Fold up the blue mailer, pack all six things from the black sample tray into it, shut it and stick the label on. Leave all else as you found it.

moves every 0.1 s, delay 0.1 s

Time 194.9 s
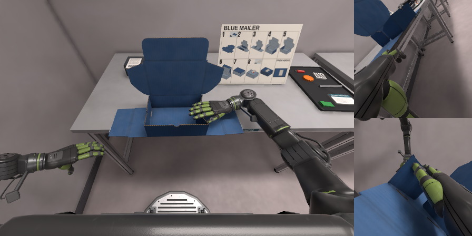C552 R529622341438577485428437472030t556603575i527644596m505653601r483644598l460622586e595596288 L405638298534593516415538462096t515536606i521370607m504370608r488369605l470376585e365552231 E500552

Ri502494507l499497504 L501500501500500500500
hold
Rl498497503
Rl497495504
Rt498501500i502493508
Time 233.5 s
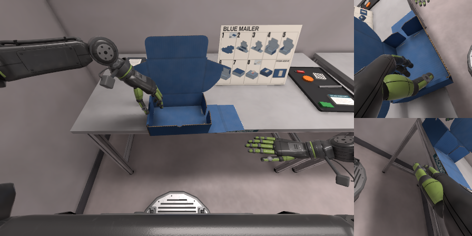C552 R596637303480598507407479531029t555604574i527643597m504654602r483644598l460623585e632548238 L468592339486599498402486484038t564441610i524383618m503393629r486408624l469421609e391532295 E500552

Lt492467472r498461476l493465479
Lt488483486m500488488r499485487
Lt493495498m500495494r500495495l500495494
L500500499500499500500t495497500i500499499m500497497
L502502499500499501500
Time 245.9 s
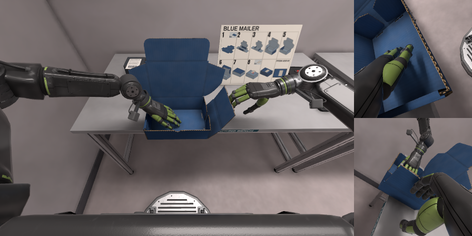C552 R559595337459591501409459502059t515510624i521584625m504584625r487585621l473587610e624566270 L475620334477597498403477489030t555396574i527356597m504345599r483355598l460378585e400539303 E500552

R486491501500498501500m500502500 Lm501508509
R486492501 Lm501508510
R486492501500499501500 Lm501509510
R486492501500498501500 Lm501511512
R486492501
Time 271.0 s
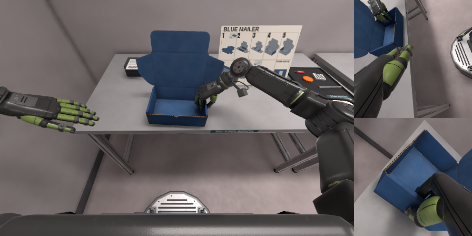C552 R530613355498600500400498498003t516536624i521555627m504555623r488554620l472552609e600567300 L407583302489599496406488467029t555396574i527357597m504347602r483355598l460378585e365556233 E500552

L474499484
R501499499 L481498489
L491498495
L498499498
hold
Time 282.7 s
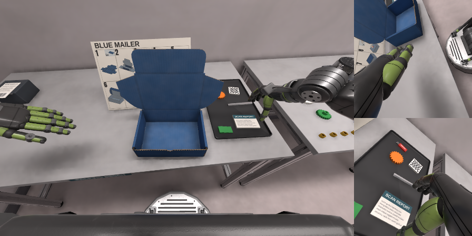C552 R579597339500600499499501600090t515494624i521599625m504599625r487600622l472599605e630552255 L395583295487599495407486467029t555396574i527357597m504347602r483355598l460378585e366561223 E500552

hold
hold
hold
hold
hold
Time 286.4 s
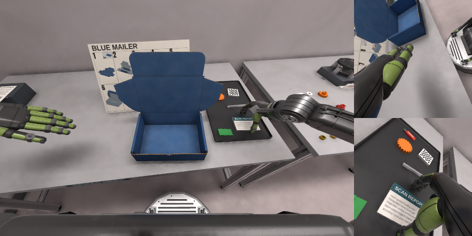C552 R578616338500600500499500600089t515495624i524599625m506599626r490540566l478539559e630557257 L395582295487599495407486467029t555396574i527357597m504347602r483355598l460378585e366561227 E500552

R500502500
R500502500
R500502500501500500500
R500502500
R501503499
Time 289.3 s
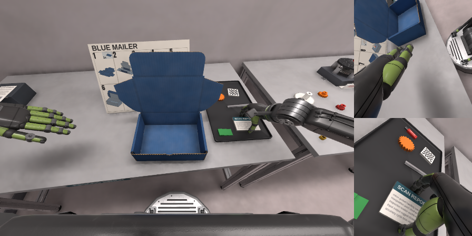C552 R578619338500600501498499600071t515503624i524589625m506589625r490540566l478539559e630558258 L395582295487599495407486467029t555396574i527357597m504347602r483355598l460378585e366561227 E500552

Ri499492500m500493499r500500497l501501497
Rt501517500i499491500m500492500r500500497
Rr500500497l501500498
R500500500r500500497l500500498
hold
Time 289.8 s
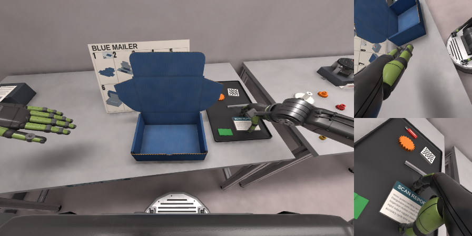C552 R578619338500600501499499600069t515504624i523588625m506588625r490540561l479540555e630558258 L395582295487599495407486467029t555396574i527357597m504347602r483355598l460378585e366561227 E500552

Rr500501497l500500498
hold
Rr500501498l500501498
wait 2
R501498500r500501499l500501499
R501496500
R501494501
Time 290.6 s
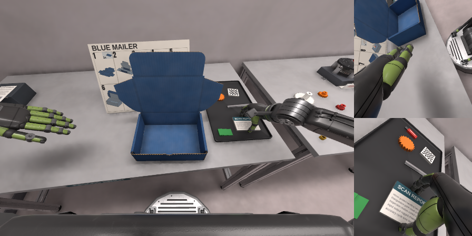C552 R578619338500600501499499600069t515504624i523588625m506589625r490541557l478541552e630557258 L395582295487599495407486467029t555396574i527357597m504347602r483355598l460378585e366561227 E500552

R500492501r499501499
R500491500
R500490500
R500490500
R500491500
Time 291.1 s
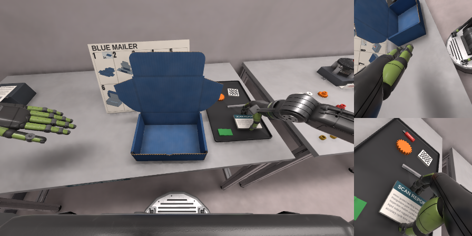C552 R577614338500600501499499600069t515504624i523588625m506589625r490542556l478542551e630557257 L395582295487599495407486467029t555396574i527357597m504347602r483355598l460378585e366561227 E500552

R500493500
R500494500
hold
hold
hold
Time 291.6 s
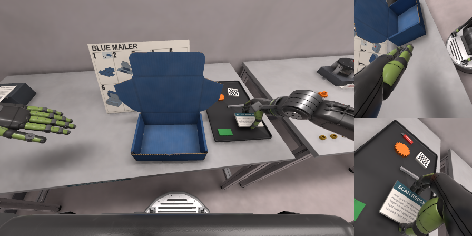C552 R577612338500600501499499600069t515504624i523588625m506589625r490542556l478542551e630556257 L395582295487599495407486467029t555396574i527357597m504347602r483355598l460378585e366561227 E500552

R500492499500498500500
R499484498500496500500
R496478497500493500500
R494476496500490500500
R492478492500488500500
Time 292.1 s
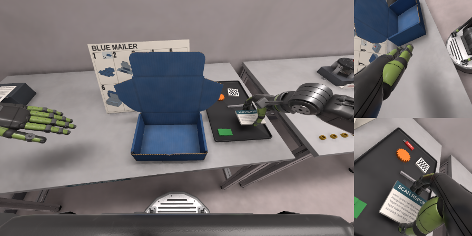C552 R576605337500600501490499600069t515504624i523588625m506589625r490542556l478542551e630555256 L394582295487599495407486467029t555396574i527357597m504347602r483355598l460378585e366561227 E500552

R489481488500486500500
R486484485500485500500
R484485484500484500500
R483488486500484501500
R482491489500484501500t502516500r500501500
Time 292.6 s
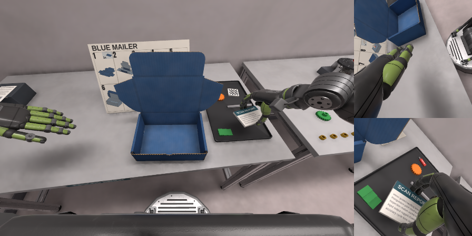C552 R569595330500600501463499593069t515504624i523588625m506589625r490542556l478542551e631552253 L395582295487599495407486467029t555396574i527357597m504347602r483355598l460378585e366561227 E500552

R482493491500485500500
R480494492500485500500
R478494492500484500500
R477494493500484500500
R475494493499485501500
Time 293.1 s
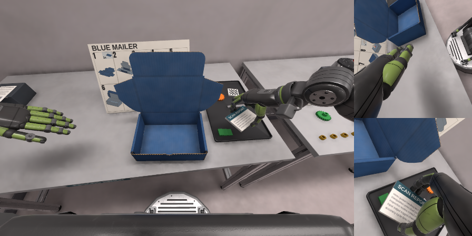C552 R558592325500600502438499578069t516504625i523588625m506588625r490543556l478542551e630552256 L395582295487599495407486467029t555396574i527357597m504347602r483355598l460378585e366561227 E500552

R474496494499485501500
R473498495500485500500e493499522
R472499494500484500500
R470500494500484500500
R468502494500485500500
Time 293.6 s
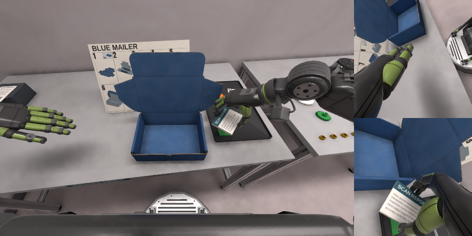C552 R543591322499600501418499557069t516504625i523588625m506588625r490543556l478542551e627553267 L395583295487599495407486467029t555396574i527357597m504347602r483355598l460378585e366561227 E500552

R464501494500485501500
R462499494500485501500
R462499494500485500500t500516499
R462500495500485500500e476500533
R462500496500486501500
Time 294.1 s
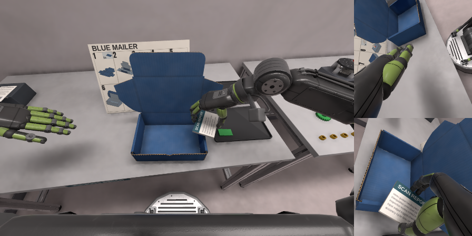C552 R522591319499600500405499530069t516504624i523588625m506588625r490543556l478542551e617556285 L395583295487599495407486467029t555396574i527357597m504347602r483355598l460378585e366561227 E500552

R462498497500489501500
R460499497500491500500
R459499497500491500500
R460501498501491501500
R461503498501491501500e465500522
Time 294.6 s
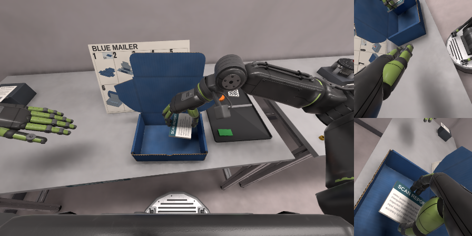C552 R500592317499600500401499510069t516504624i523588625m506588625r490543556l478542551e600556302 L395583295487599495407486467029t555396574i527357597m504347602r483355598l460378585e366561226 E500552

R464508498500493500500
R468514499500495500500
R476525499500496501500
R485535500
R494538500501499501500
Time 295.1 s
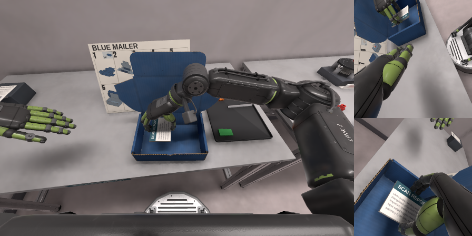C552 R483601317499600499400499499069t516504624i523588625m506588625r490543556l478542551e583559311 L395582295487599495407486467029t555396574i527357597m504347602r483355598l460378585e366561227 E500552

R499535500t499516500i500491500
R501528499
R501519499
R501510499500500500500
hold
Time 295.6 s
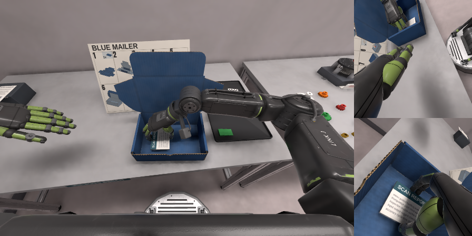C552 R482617317499600500400499498069t514504624i524588625m507588625r490543556l478542551e581570310 L395582295487599495407486467029t555396574i527357597m504347602r483355598l460378585e366561227 E500552

hold
hold
Rt502516500
hold
R502498499
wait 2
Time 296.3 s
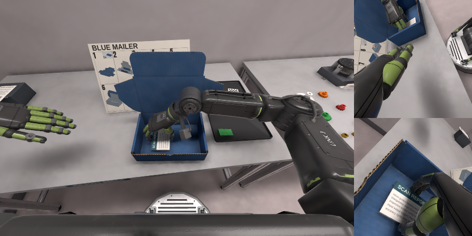C552 R482617317499600500400499498069t515504624i524588625m507588625r490543556l478542551e581570310 L395582295487599495407486467029t555396574i527357597m504347602r483355598l460378585e366561227 E500552

hold
R501500500
R501501500
R501502500
R500501499
R500501499
R501502499
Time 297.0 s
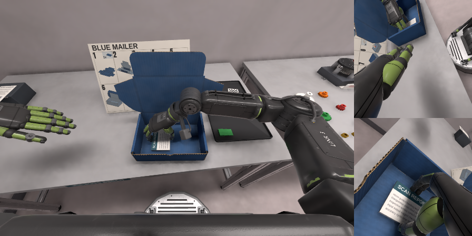C552 R482617317499600500400499499069t515504624i524588625m507588625r490543556l478542551e581570309 L395582295487599495407486467029t555396574i527357597m504347602r483355598l460378585e366561227 E500552

R501503499
R501502500
R500502500e499498501
R500502500
R501498500
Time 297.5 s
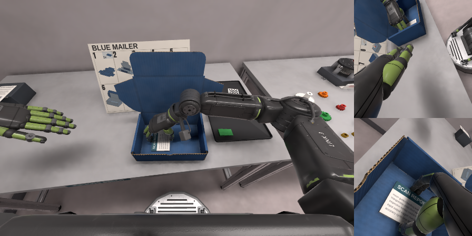C552 R482619317499600500400499499069t516504624i524588625m507588625r490543556l478542551e581571309 L395582295487599495407486467029t555396574i527357597m504347602r483355598l460378585e366561227 E500552

hold
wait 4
R501500499t501512500i499494500m500495499
Rt500504500i500498500m500498500
Rt500499500i500501500m500501500
Rt500497500i500503500m500503500
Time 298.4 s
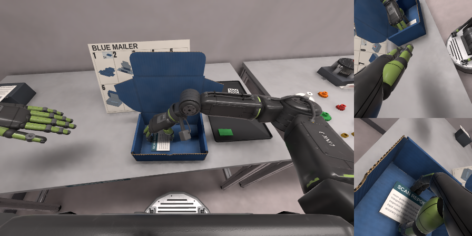C552 R482619318499600500400499499070t516504624i524588625m507588625r490543556l478542551e581570310 L395582295487599495407486467029t555396574i527357597m504347602r483355598l460378585e366561227 E500552

Rt500495500i500505500m500505500
Rt500494500i500507500m500506500r500498503l501498502
Rt500497500i500504500r500497504l500499503
Rr500498507l501498506
Rt500501500
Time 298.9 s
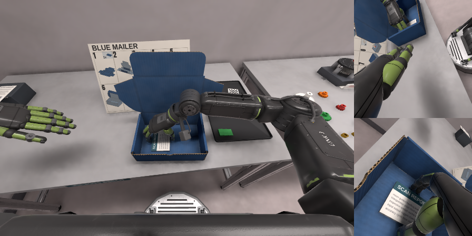C552 R482619317499600500400499498084t515497624i524596625m507595625r490541559l478540553e581570309 L395582295487599495407486467029t555396574i527357597m504347602r483355598l460378585e366561227 E500552

Rr500500504l500500503
R500497500r500500502l500500502
R500490500r500500502l500500502
R501481500
R502472499r500500501
